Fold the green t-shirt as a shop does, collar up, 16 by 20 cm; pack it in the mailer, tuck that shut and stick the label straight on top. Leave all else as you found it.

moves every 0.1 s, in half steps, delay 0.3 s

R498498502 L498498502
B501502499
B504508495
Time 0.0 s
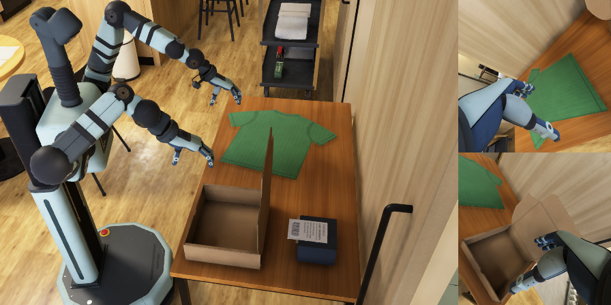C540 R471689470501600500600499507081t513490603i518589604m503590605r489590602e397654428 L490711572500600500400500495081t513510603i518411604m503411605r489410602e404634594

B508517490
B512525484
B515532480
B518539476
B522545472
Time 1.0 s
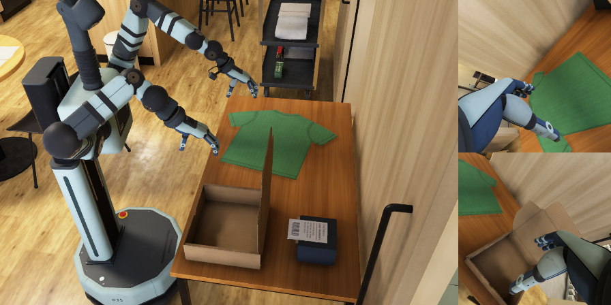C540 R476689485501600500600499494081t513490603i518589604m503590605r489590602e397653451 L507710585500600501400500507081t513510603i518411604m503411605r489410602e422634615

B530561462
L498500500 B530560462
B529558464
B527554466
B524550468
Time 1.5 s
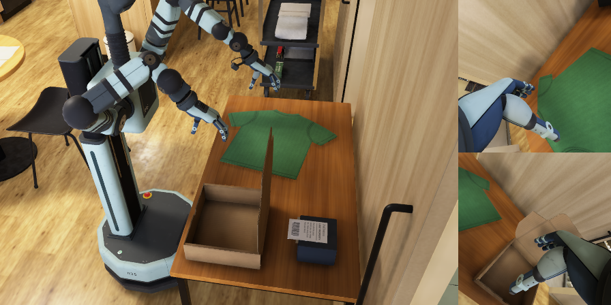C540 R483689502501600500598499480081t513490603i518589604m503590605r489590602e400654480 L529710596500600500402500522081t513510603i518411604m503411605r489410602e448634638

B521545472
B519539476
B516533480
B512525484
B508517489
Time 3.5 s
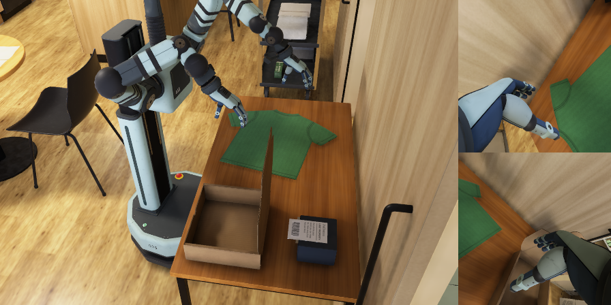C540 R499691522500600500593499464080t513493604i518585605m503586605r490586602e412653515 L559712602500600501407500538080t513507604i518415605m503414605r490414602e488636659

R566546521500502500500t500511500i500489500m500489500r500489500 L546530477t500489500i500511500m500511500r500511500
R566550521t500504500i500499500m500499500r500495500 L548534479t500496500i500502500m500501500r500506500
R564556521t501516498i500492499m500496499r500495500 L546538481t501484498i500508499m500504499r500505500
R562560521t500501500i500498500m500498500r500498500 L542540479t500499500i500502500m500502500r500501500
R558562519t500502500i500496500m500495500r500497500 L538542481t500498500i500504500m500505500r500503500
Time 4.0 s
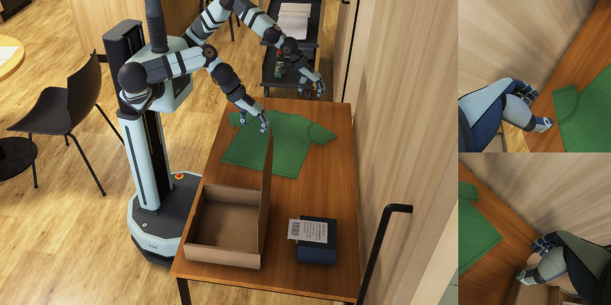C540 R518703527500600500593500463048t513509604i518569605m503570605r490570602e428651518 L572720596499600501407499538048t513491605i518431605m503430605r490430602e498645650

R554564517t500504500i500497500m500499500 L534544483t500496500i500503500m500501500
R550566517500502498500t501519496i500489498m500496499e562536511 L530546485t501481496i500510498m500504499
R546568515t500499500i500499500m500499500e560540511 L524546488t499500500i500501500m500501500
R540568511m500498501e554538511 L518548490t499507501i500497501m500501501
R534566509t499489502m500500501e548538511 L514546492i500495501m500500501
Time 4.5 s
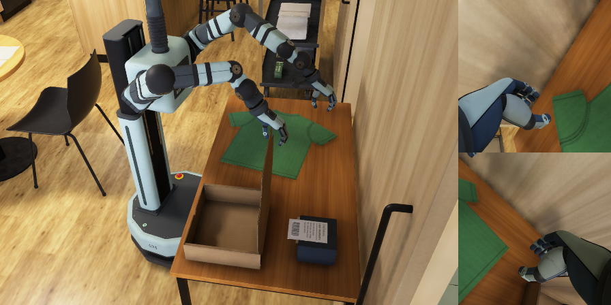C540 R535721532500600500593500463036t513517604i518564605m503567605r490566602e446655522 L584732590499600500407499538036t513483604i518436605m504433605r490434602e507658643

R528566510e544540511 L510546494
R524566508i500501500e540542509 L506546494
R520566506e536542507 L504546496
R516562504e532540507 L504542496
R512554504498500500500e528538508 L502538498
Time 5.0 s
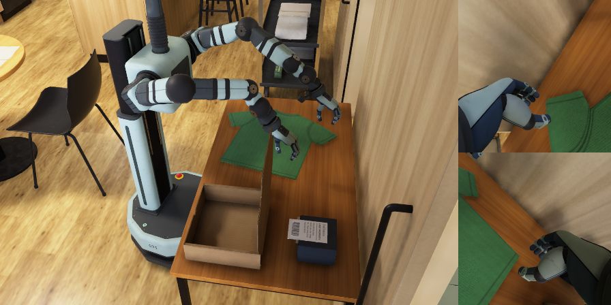C540 R546740535500600500593500462038t513514605i518564605m503565606r490566602e459665525 L589745587499600500407499538038t512486605i518435605m504435605r490434602e512670638

R508544504e522530508 L498532502
R504524502 L498518504
R500506502 L498504502
hold
hold
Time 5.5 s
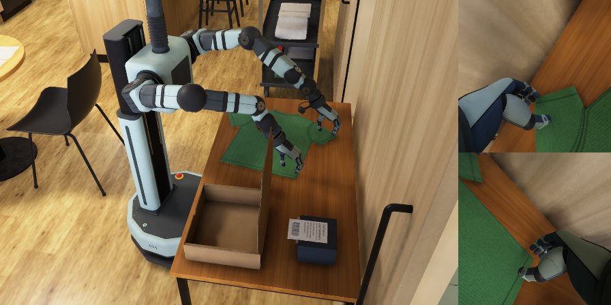C540 R550755535500600500593500462039t512514605i518565605m503565606r490566602e467675527 L590756586499600500407499538039t512486605i518435605m504435605r490434602e514679636

hold
hold
L496498504
R496496502
hold
hold
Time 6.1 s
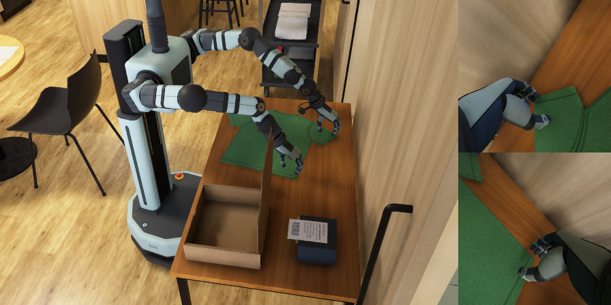C540 R550756535500600500593500462039t512514605i518565605m503565606r490566602e467675527 L590756586500600500407500538039t512486605i518435605m504435605r490434602e514679636

hold
R498502502 L498502504
R496510504 L498508504
R494514504502500500500 L498514502
R494516504 L498514500500500498500
R496514502 L498512500
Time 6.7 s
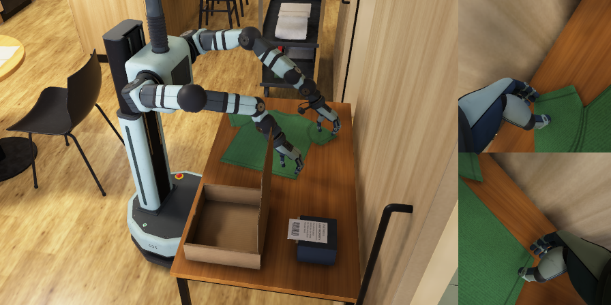C540 R550756535500600500593500462039t512514605i518565605m503565606r490566602e467675527 L590757586500600500407500537039t512486605i518435605m504435605r490434602e515679636

R498508502 L498508502
R498506502 L498506502
R498506502 L496506502
R498504502 L496506502
R498504502
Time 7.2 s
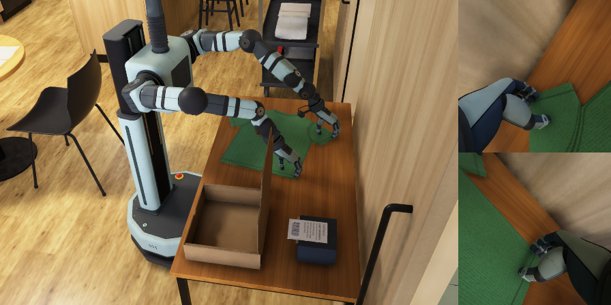C540 R549760536500600501593500462039t512514605i518565605m503565606r490566602e467677526 L590760586500600500407500537039t512486605i518435605m504435605r490434602e515681635

R500506502 Lt501500500i500499500
hold
hold
hold
hold
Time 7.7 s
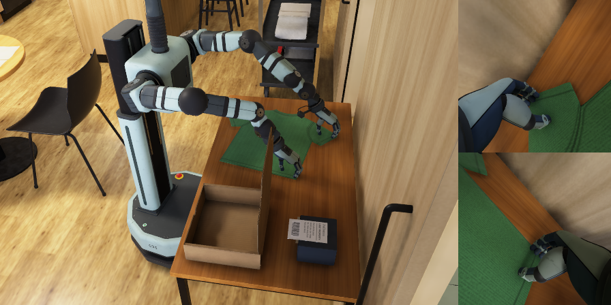C540 R549761536500600500593500462039t512513605i518565605m503565605r490566602e468678526 L590760586501600500407501537039t512486605i518435605m504435605r490434602e515682635

Ri500501500 L498508502
R498504502
R498506502t501501500
Lt501499499
hold
L496506502m499500500
Lt501499500
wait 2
R496506502t501504500i500497500m500497500r500496500 L496506504t500497501i500503500m500504500r500504500
R494506502t500505500i500495500m500495500r500495500 L494506504t500496501i500504500m501505500r500505500
R492506504t500505500r500495500 L492508504i500505500r500505500
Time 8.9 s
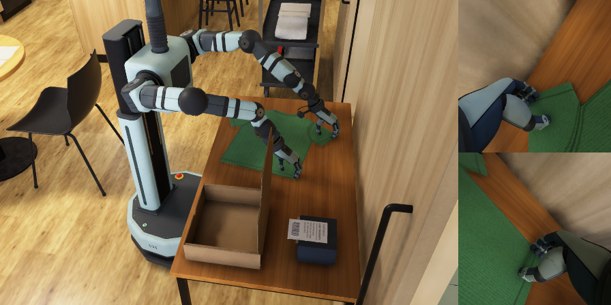C540 R549761536500600500593500462039t512513605i518565605m503565605r490566602e468678526 L590760586501600500407501537039t513486604i517435605m503435605r490434602e515682635

R492508504t500505500i500495500m500495500r500495500 L490508504t500495500i500505500m500505500r500505500
R492508504t501505500i500496500m500495500r500495500 L490508506t500495500i500504500m500505500r500505500
R492506502t501505500i500496500r500495500 L492508506t500496500i500504500m500505500r500505500
R492506502t501505500i500495500m500496500r500495500 L492508504t500496500i500504500m500505500r500505500
R492506502t501505500i500495500m500496500r500495500 L492508504t500496500i500504500m500505500r500505500
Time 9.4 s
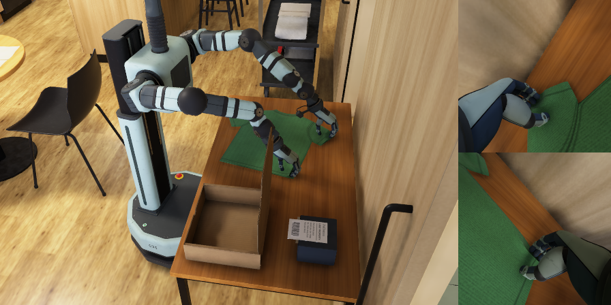C540 R548761537501600501593500462029t512518605i518559605m503559605r490559602e468678526 L589760586501600500407501537028t513481605i517440605m503441605r490441602e515681636

R492508504t501505500i500495500m500496500r500495500 L492508506t500496500i500504500m500505500r500505500
R490508504t501505500i500499500m500496500r500494500 L490508506t500496500i500504500m500505500r500505500
R490506502t501505500i500501500m500496500r500494500 L490508504t500496500i500504500m500505500r500505500
R492506502t501504500m500496500r500494500 L492508504t500496500i500504500m500505500r500505500
R492506502t501505500m500495500r500494500 L492508504t500496500i500504500m500505500r500505500
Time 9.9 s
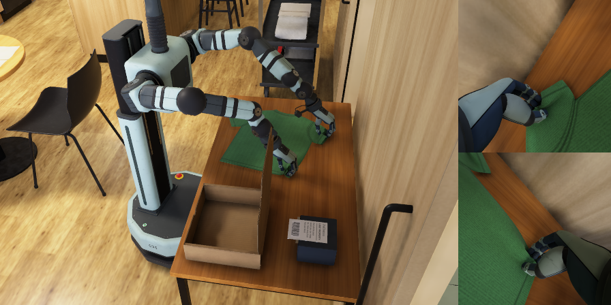C540 R547761537501600501593500462016t512525604i518553605m503553605r490552602e467677526 L587760587501600500407501537016t513475604i517446605m503448605r490449602e515679636

R494508502t500505500m500495500r500494500 Lt500496500i500504500m500505500r500505500
Rt500505500m500495500r500494499 Lt500496500i500504500m500505500r500506500
Rt500505500m500495500r500494499 Lt500495500i500504500m500505500r500506500
Rt500506500m500495500 Lt500495500i500505500m500505500
R498508500t500502499m500494499r500498500 L496508502500502502500t500494500i500505500m500505500
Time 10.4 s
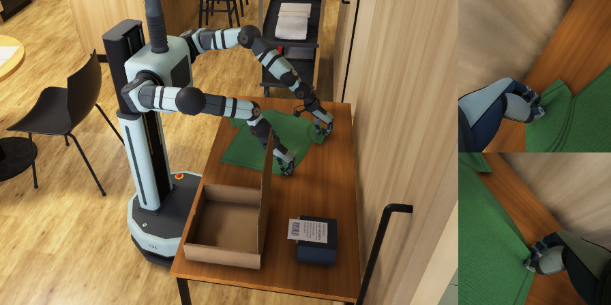C540 R545761538501600501593500462008t512530605i517554605m503548605r489543603e466677525 L586760587501600500407501537004t513470605i517452605m503455605r490456603e514678637

Rt501511496i500495499m500496498r500504500 Lt500498499i500506499
Rt503525489i500487496m501492496 Li500507498m500501499
Rt505536480i499480492m501489494 Lt500487496m500504498
Rt506537478i499482492m501488494 Lt502472489i499513494m501508495
Lt505461480i498519490m502512494
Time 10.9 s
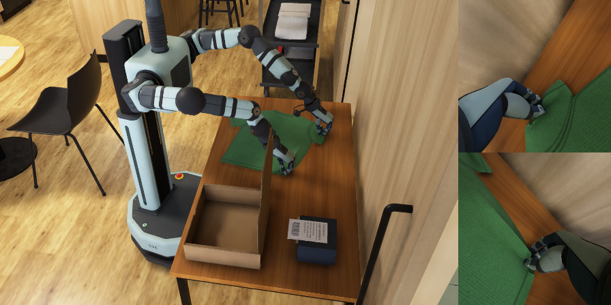C540 R546761538501600501593500462003t512533605i517552605m503544606r489540602e466677525 L586760587501600499408501538000t513470606i517456606m503459606r490461603e515678637

Lt505459476i498522488m502513493
hold
L498508502
Lt505460476
hold
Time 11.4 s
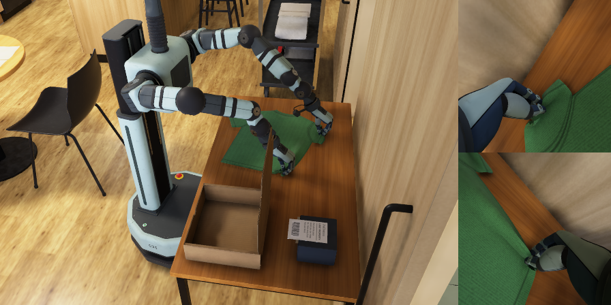C540 R546761538501600501593500462000t513535604i515549604m501544605r489543602e466677525 L586760587501600500408501538000t513468605i518456606m503461606r490461602e515678637

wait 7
Ri502482492
hold
R496504500498500500500r500499500 L494498502500500498500
R496498500496500496500 L488482504500500496500
R494492502496500494500 L484468506498500494500
R492488502496500492500 L480460508496498492500
R492486502496500490500t503535478 L476462510496498492500
R494486504496500490500 L476466510496500492500
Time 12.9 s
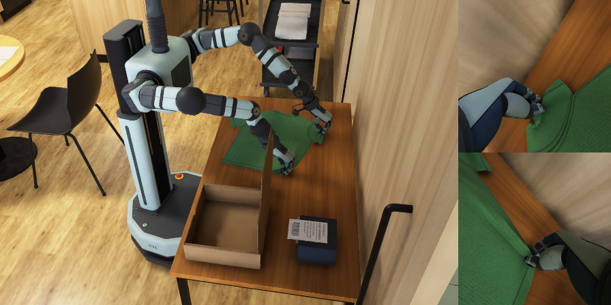C540 R545760538502600499593498463000t515536604i517550604m502543605r489542602e466676525 L585758588502600499408503538000t513467605i518456606m503461606r490461602e514675637

R494488504496500492500 L476470510498502492500
R492490504498500492500 L476472510498500492500
R490490504498500492500 L474472512496500492500
R488492504496500492500 L472474512496500492500
R490492506496500492500 L470476513496500492500
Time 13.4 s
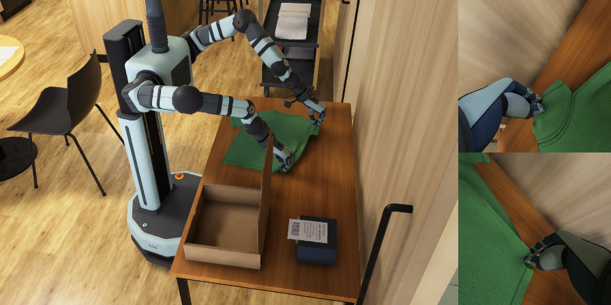C540 R544757538510599495592489463000t516537604i517551605m502542605r489542602e464674524 L579749590510599496408511538000t513467605i518456606m503461606r490461602e510664641

R490492506496500492500 L468476513498500492500
R488494506496500490500i500480491 L466478515498500492500
R486496506496500490500 L464478515496500492500
R488496506498500492500 L464480515496500492500
R488496506498500492500 L462484517496500492500i497524487
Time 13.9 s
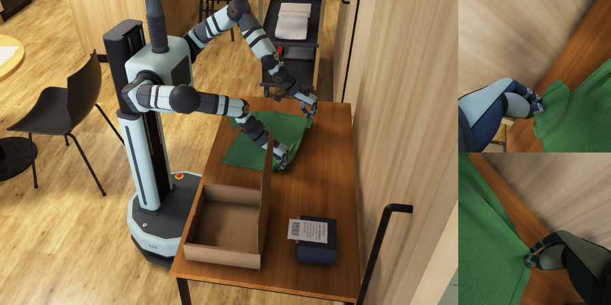C540 R542755539518598492591480463000t516538604i517551605m502541605r489542602e462673522 L572742593518598493409520537000t513467605i518456606m503461606r490461602e505654644

R488498506496500492500 L460492517498500492500
R488498506496500492500m502491495 L458502517498500492500
R490500504498500494500 L468504513498500494500
Rm501490494 L486502506
hold
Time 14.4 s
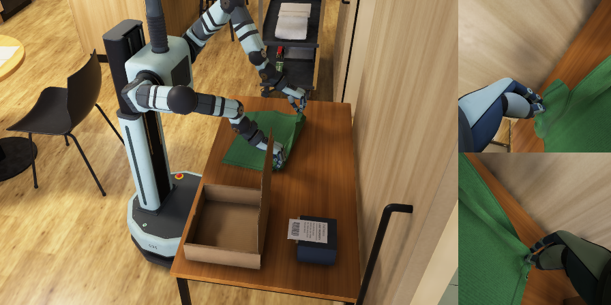C540 R539755540526596489589472464000t516538604i517552605m502541605r489542602e460673521 L562739597526596490411528536000t514467605i518456606m503461606r490461602e499647647

Rt500533478
hold
hold
hold
hold
R498498502
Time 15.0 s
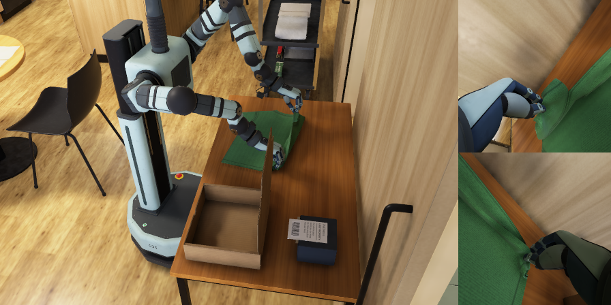C540 R538755540528595489589470464000t518538604i518551605m506543605r489542602e460673521 L559739598528596489411530536000t514467605i518456606m503461606r490461602e497646647

L494500502498500498500
R494496504498500496500 L482500508496500494500
R490494506496502492500 L472502512496502492500
R488494506496502492500 L468508513496502492500
R490496506496500492500 L468514513498500492500
R490498504496500492500 L470518513498500492500
R488500504498500492500 L470518511496500492500
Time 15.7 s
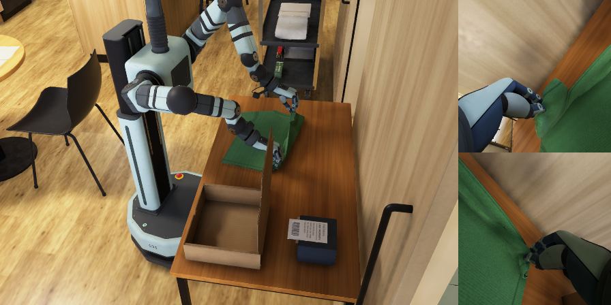C540 R537754541531594487587466464000t518538604i518551605m506543605r489542602e460673521 L555740600531594487413534536000t514467605i518455606m503461606r490461602e496646646

R488500506498500492500 L472520510496500494500
R490500506496500492500 L474520510498500494500
R490502506496500492500 L474522510498500492500
R488504506496500492500 L476522510498500492500e511532468
R488506504496500492500 L476522510498500492500e524540478
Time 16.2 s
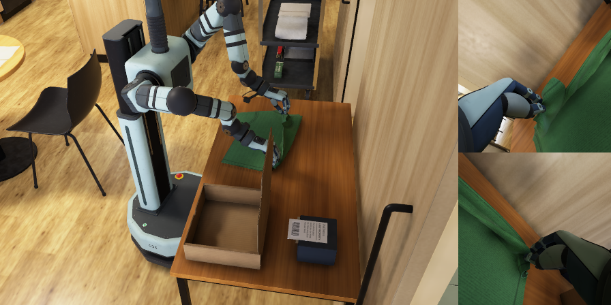C540 R535754542538591484584459465000t518538604i518551605m506543605r489542602e460673520 L548745603538591484416541534000t514467605i519455606m503461606r490461602e495648640

R490506506498500492500 L478524510496500492500e526548474
R490506506498500492500 L480526508496500492500e523558466
R488508506496500492500 L480528508498500492500e517566458
R488510506496500494500 L482530506498500492500e507570450
R490508506496500494500 L486528504496500492500e505568454
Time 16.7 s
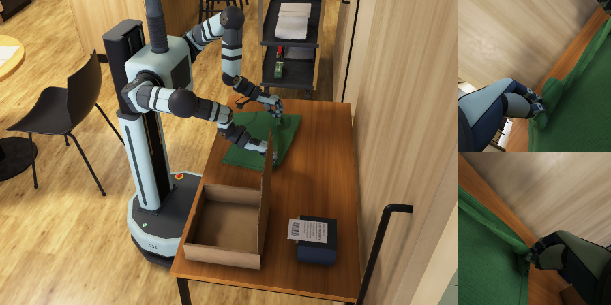C540 R532755543545588482581452467000t518538604i518552605m506543605r489542602e461676520 L542751605544588482419548533000t514466605i519455606m503461606r490461602e498657632

hold
R498500504500500498500 L496504502
hold
hold
R498498502
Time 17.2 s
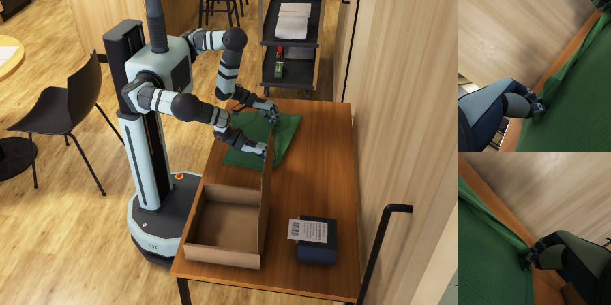C540 R531758543549585480579447468000t518538604i518552605m506543605r489542602e463679520 L540757606549585480421553532000t514466605i519455606m503461606r490461602e500673621

hold
hold
hold
hold
L498500504
Re502500500 Le506500502
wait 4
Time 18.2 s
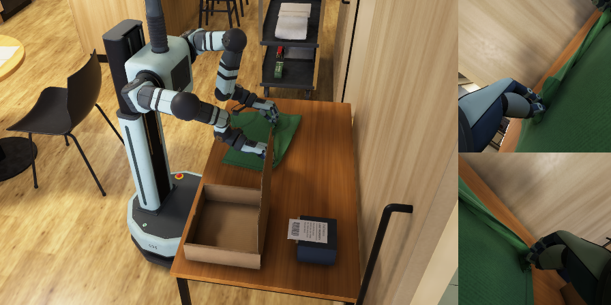C540 R531758543549585480579447468000t518538604i518552605m506543605r489542602e463678520 L540757606549585480422553532000t514466605i519455606m503461606r490461602e500673620

hold
Rt499529482i499482492m498491494r500502500 L496498502t504466480i497521490m502508494r500498500
Rt497509494i499494497m498502498r500508501 Lt501485492i499505497m500494499r499488501
R496498502502500504500t495485500i500507500m499516501r500517501 L496498502502500504500t499510499i499487500m500484501r499480501
R496498504502500508500t495476501i500512500m500520501r500520500 L494498504504500508500t499520500i499483500m500480501r500479501
R494498506504500512500t495473501i500513501m500518500r500514499 L492500508504500512500t499525500i499481498m501479499r501488499
R490500506506500516500t498484501i500508501m500510500r500508499 L490500508506500516500t499515500i500489499m501488499r501492499
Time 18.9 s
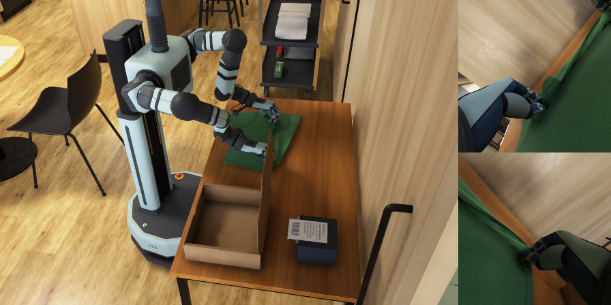C540 R530758543549585480579447468000t518538603i518553605m504544604r489546603e463678520 L539757606549585480421553532000t514465604i519453607m502457605r489455603e500673620

R488498508506500516500t499495500i500502500 L488500506506500516500t500505500i500496499
R486498508506500516500m500501500 L484500506506500516500
R484500508508500518500 L482500508506500518500i500501500
R482500508508500518500e494494494 L482500508506500518500
R482498510506500516500e496496496 L480500508506500518500
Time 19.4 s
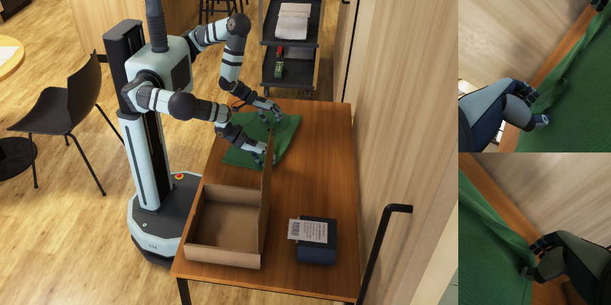C540 R528758545537591484585460466038t512514604i518565605m504565605r489564602e461677519 L537758607538591485415541534039t513486604i518435605m503436605r490436603e504664632

R480498508506500516500 L480498508506500518500
R480496510506500516500 L478498510508500518500
R478494510506500518500 L478496510506500516500
R478492510506500516500 L476494508506500514500
R478490510506500514500 L478490508506500514500
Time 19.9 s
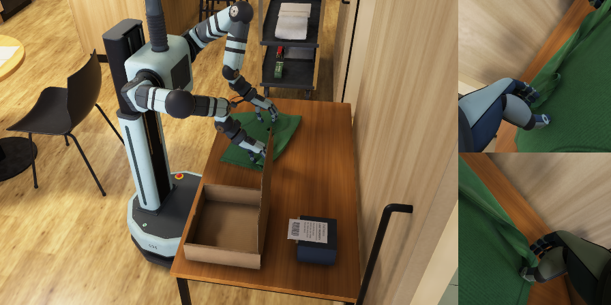C540 R523758547522597491590476463037t512515604i518564605m504564605r489565602e459674518 L532758609522597491410524537038t513486604i518436605m503436605r490436603e507657643

R478486510504500512500 L478486510504500514500
R480482508504500512500 L480482510504500512500
R488488506 L486488506
hold
hold
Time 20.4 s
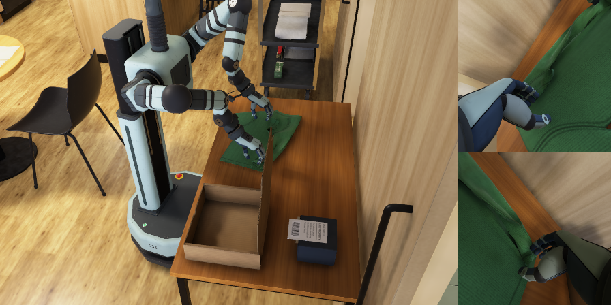C540 R517756549508600496592491463037t512515604i518564605m504564605r489565602e457670519 L526756612508600496408509538038t513486604i518436605m503436605r490436603e506651651

hold
R498498502
L498498502
hold
R498498502
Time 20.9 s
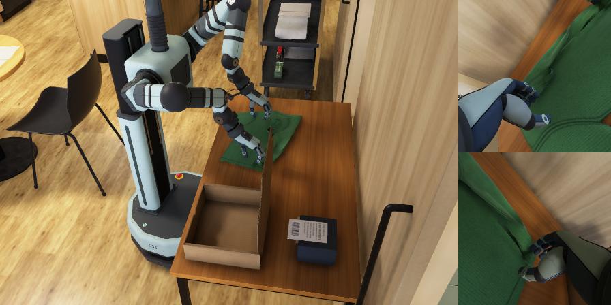C540 R516755549506600497592493463037t512515604i518564605m504564605r489565602e456669519 L525755612507600497408507538038t513486604i518436605m503436605r490436603e505650653

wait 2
R498494502 L498496502
R498484502e502490498 L498486502e506490506
R498470502e502476498 L498470500e506476506
R498460502e500464500 L498458500e502462504
R498450502e498456500 L498450502e496454508
R498452502e498458500 L498454502e498456508
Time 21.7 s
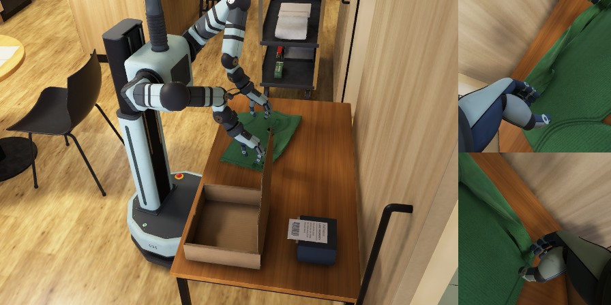C540 R516753550506600497592493463037t512515604i518564605m504564605r489565602e456667519 L525753612507600497408507538038t513486604i518436605m503436605r490436603e505648653

R498462502e502466500 L498462502e504464502
R498462500e502464500 L500462502e504464502
R500458500e502462500 L500460500e502462502
R498458502e502462500 L498460502e502462502
R498462502e502464500 L496462502e502462500
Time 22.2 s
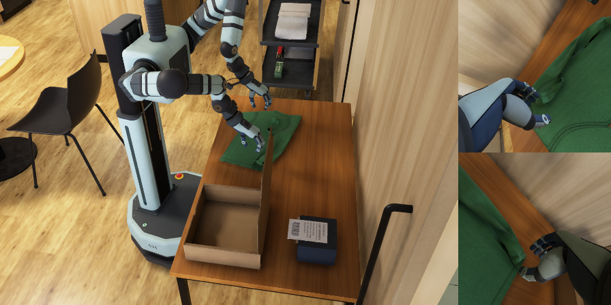C540 R516742550507600497592493463037t512515604i518564605m504564605r489565602e455656519 L524741612507600497408507538038t513486604i518436605m503436605r490436603e504637654

R498462502e502464500 L498460502e502462502
R498462502e502464500 L498462500e504464502
R498462502e502464500 L498462500e504464502
R498466502e504468500 L498466502e504466498
R498474502e508474498 L498476502e510474494
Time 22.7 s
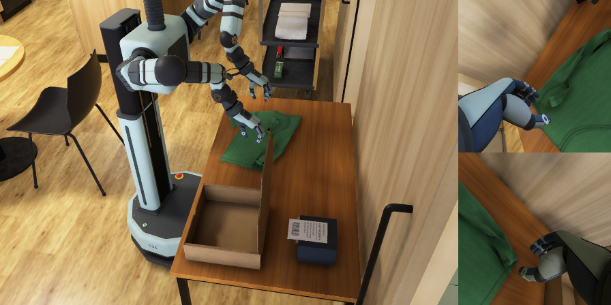C540 R516731550507600497592493463037t512515604i518564605m504564605r489565602e455645519 L524731612507600497408507538038t513486604i518436605m503436605r490436603e504626654

L498490502e510488496
Le504498500
hold
L498496500500500500500
hold
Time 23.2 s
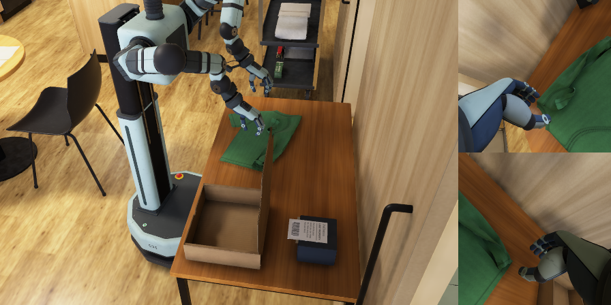C540 R516724550507600497592493463037t512515604i518564605m504564605r489565602e456637519 L524723612507600497408507538038t513486604i518436605m503436605r490436603e506619653

R498500502t500502500i500499500m500499500r500498500 L498498502
R506512500500500502500t500505500i500496500m500496500r500495500
R512528498
R518540498502500502500i500496500m500496500
R520548496502500504500t501508499i500496500m500498500
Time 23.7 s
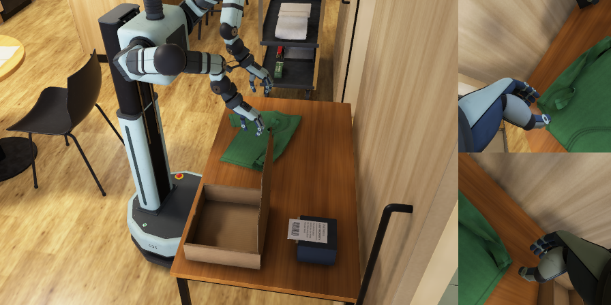C540 R516724550507600497592493463037t512515604i518564605m504564605r489564602e456638519 L525723612507600498408507538038t513486604i518436605m503436605r490436603e505619653

R522552496502500504500t501500500i500499500m499500500
R522554496502500504500t500505499i500497500m500499500
R522554496t500497500i500501500
R520550496500500502500
R518542498502500504500i500501500
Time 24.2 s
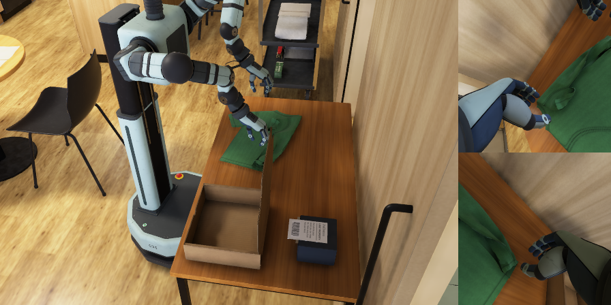C540 R521736548503600499593497462024t513522604i518558605m504560605r489560602e461645519 L525724612507600498408507538038t513486604i518436605m503436605r490436603e505619653

R514534498
R506518500
R500504500
hold
hold
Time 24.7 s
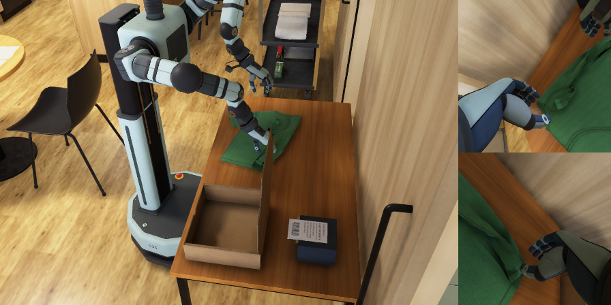C540 R527749547500600500593500462027t513520604i518559605m504559605r489560602e466654521 L525724612507600498408507538038t513486604i518436605m503436605r490436603e505619653

R500504502502500504500
R502510502504500510500
R502516502504500512500e508518504
R502518500504500514500
R502520500506500514500
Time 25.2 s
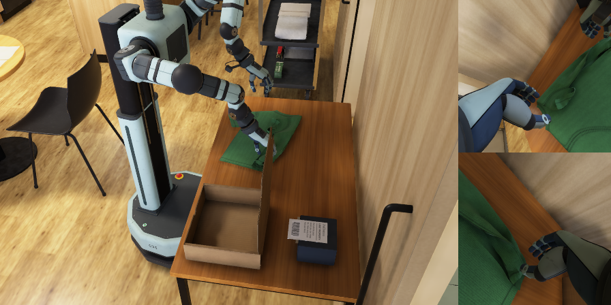C540 R527750547499600501593502462027t513520604i518559605m504559605r489560602e466655521 L525723612507600498408507538038t513486604i518436605m503436605r490436603e505619653

R504518502506500514500
R502516502504500512500
R500512502504500510500
R500506500
R500500500500500502500
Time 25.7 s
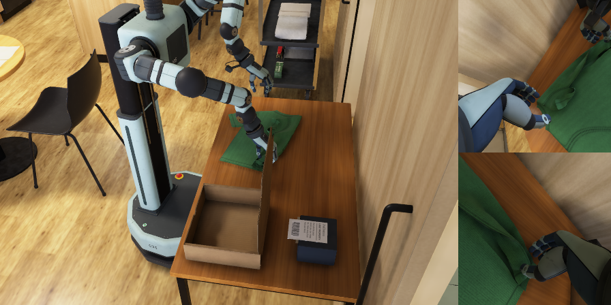C540 R528755547486599506592516463027t513520604i518559605m504559605r489560602e469659523 L525724612507600498408507538038t513486604i518436605m503436605r490436603e505619653

Rt500504500i500498500r500497500
R498498502t501510498i500494499m500498500r500494500
Rt501518496i500490498m500495499
R496498502t503527489i499484495m500491497r500496500
R494498502t503527486i499483493m500489496r500497500
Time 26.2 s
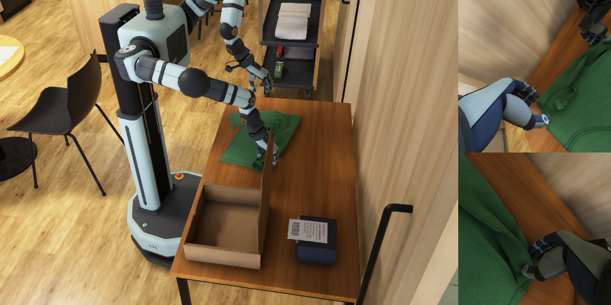C540 R528757547481598508591521463026t513520604i518558605m504559605r489559602e470660524 L525724612507600498408507538038t513486604i518436605m503436605r490436603e505619653

R494496502t503520489i499487494m500491497r500496500
R492496502t503519490i500486494m500494499r500496500
R492498504i500484494r500496500
R494498504t503519489i500483493m500495499r500497500
R494498504t503519488i499481492m500494498r500496500
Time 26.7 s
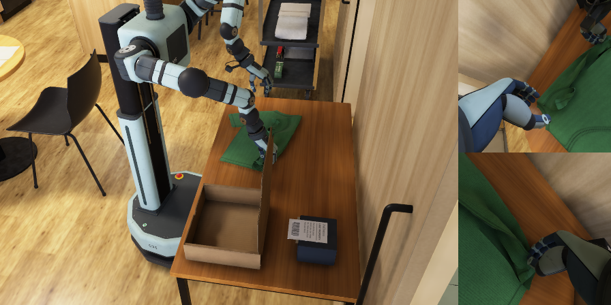C540 R527757547481598508591521463000t514539599i517549603m504548601r489552602e470659524 L525724612507600498408507538038t513486604i518436605m503436605r490436603e505619653

R494496504t503520488m500494498
R492496504r500497500
R492498504t504521487i501480491m501495498
Rm501494498
Rt504522487i501479491r500499500
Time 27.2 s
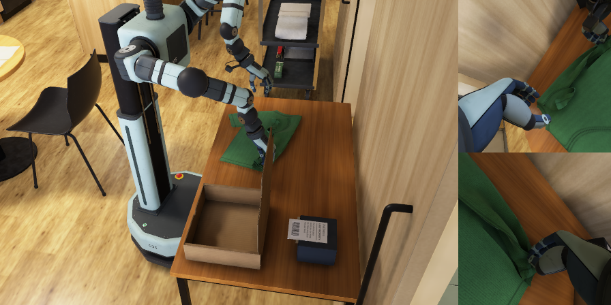C540 R526757548481598507591521463000t513540600i515549604m503545602r489546602e469659524 L525724612507600498408507538038t513486604i518436605m503436605r490436603e505619653

hold
Rm500493497r500498500
Rt504522487i499480491m500492497
Rt504522486i499480490
Ri499479490
Rt504523485m501491496r500499500
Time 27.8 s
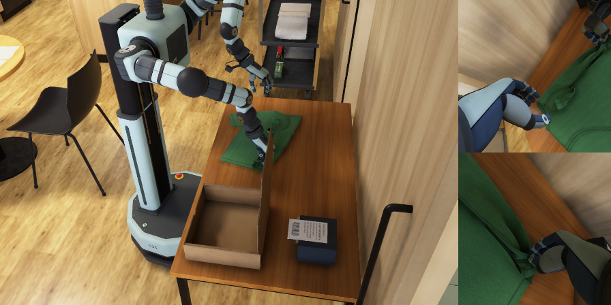C540 R525757548481598508591521463000t513541600i517547605m503545603r489543602e469659523 L525724612507600498408507538038t513486604i518436605m503436605r490436603e505619653

hold
Rr500499500
Ri498480490
R500498500
Rt504524485
Rr500499500
Ri498479489
Rm500490495
Ri498479489
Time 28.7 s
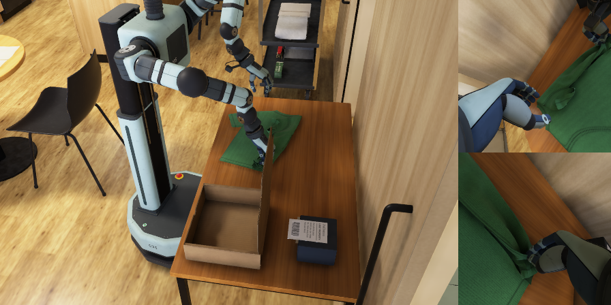C540 R525757548481598508591521463000t513541600i518546605m504545604r489542602e469659523 L525723612507600498408507538038t513486604i518436605m503436605r490436603e505619653

Rr500499500
hold
Ri498478489
hold
hold
